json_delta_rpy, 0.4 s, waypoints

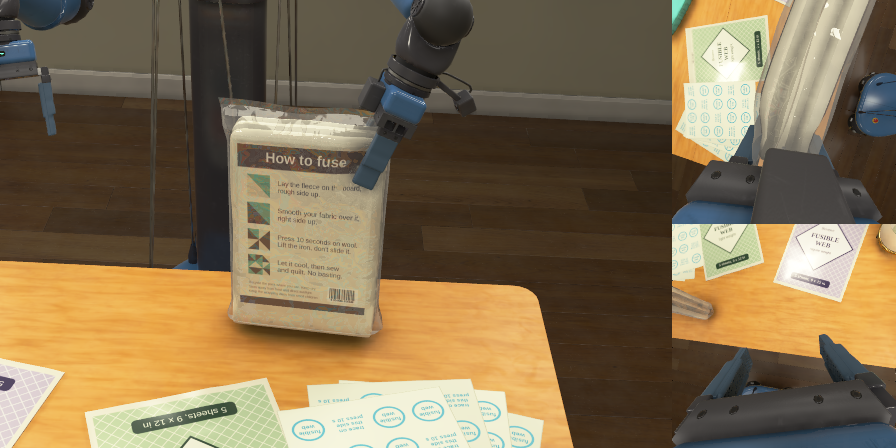R 670 -221 1145, 43 17 -88, 28 -96 -5, 94. L 777 270 1177, 20 -38 -90, -98 -9 -17, 49. Camera 1923 218 1867, -83 2 -56, -2 100 5

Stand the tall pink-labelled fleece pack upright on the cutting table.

{"right": {"position": {"x": -0.5, "y": -0.1, "z": 0.4}}, "left": {"position": {"x": -1.3, "y": 0.2, "z": 13.2}, "rotation": {"roll": -0.9, "pitch": 0.3, "yaw": 0.1}, "grip": 0.40}}
